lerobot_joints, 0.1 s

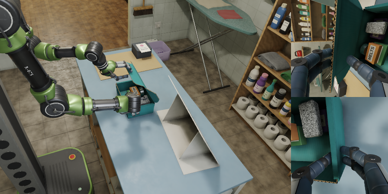R joints 2 6 72 59 -72 70, 539 -117 61, 25 24 -94, -4 -97 -26, 9, tips 0 -16 146, 12 9 147, -12 11 147. L joints -34 -3 105 -12 -82 31, 545 11 228, 89 -4 -46, -45 2 -89, 26, tips 0 22 145, 12 -21 147, -12 -21 147. Torso joints 813. Base. Camera 190 -946 1025, 32 65 -69, 92 -40 6
{"right_j1.pos": 2.5, "right_j2.pos": 5.5, "right_j3.pos": 71.6, "right_j4.pos": 58.5, "right_j5.pos": -72.4, "right_j6.pos": 69.6, "right_grip.pos": 7, "right_thumb_x.pos": 0.0, "right_thumb_y.pos": -16.3, "right_thumb_z.pos": 145.7, "right_index_x.pos": 11.5, "right_index_y.pos": 9.0, "right_index_z.pos": 146.9, "right_middle_x.pos": -11.5, "right_middle_y.pos": 11.4, "right_middle_z.pos": 147.0, "left_j1.pos": -34.2, "left_j2.pos": -3.3, "left_j3.pos": 105.4, "left_j4.pos": -11.9, "left_j5.pos": -82.3, "left_j6.pos": 31.3, "left_grip.pos": 21, "left_thumb_x.pos": 0.0, "left_thumb_y.pos": 21.9, "left_thumb_z.pos": 145.3, "left_index_x.pos": 11.5, "left_index_y.pos": -21.1, "left_index_z.pos": 146.7, "left_middle_x.pos": -11.5, "left_middle_y.pos": -21.1, "left_middle_z.pos": 146.8, "t1.pos": 813.2, "forward.pos": 0.0, "left.pos": 0.0, "turn_left.pos": 0.0}

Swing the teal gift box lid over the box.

{"right_j1.pos": 2.4, "right_j2.pos": 5.5, "right_j3.pos": 71.6, "right_j4.pos": 58.6, "right_j5.pos": -72.3, "right_j6.pos": 69.5, "right_grip.pos": 0, "right_thumb_x.pos": 0.0, "right_thumb_y.pos": -1.8, "right_thumb_z.pos": 139.2, "right_index_x.pos": 11.5, "right_index_y.pos": -0.3, "right_index_z.pos": 141.9, "right_middle_x.pos": -11.5, "right_middle_y.pos": -1.2, "right_middle_z.pos": 141.5, "left_j1.pos": -34.2, "left_j2.pos": -3.3, "left_j3.pos": 105.4, "left_j4.pos": -11.8, "left_j5.pos": -82.3, "left_j6.pos": 31.3, "left_grip.pos": 20, "left_thumb_x.pos": 0.0, "left_thumb_y.pos": 21.2, "left_thumb_z.pos": 145.5, "left_index_x.pos": 11.5, "left_index_y.pos": -21.2, "left_index_z.pos": 146.6, "left_middle_x.pos": -11.5, "left_middle_y.pos": -20.7, "left_middle_z.pos": 147.0, "t1.pos": 813.2, "forward.pos": 0.2, "left.pos": 0.1, "turn_left.pos": 0.0}
